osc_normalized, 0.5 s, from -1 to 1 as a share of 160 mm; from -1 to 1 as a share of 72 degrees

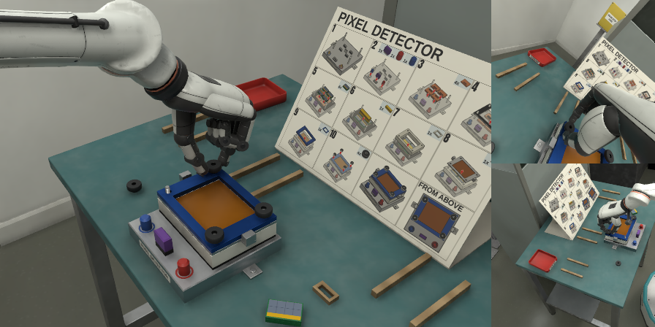R 577 -10 95, -1 -1 -100, 97 -22 0, 10, tips 22 45 176, 22 87 178, 9 64 89, -14 61 80, -31 60 72. Base. Camera 68 -517 611, 61 52 -59, 64 -77 -2

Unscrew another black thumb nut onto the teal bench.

[-0.001, -0.001, -0.002, 0.002, 0.000, 0.343, 1.00, 0.000, 0.000, 0.000, 0.000, 0.000, 0.000, 0.000, 0.000, 0.000, 0.000, 0.000, 0.000, 0.000, 0.000, 0.000, 0.000, 0.000, 0.000]
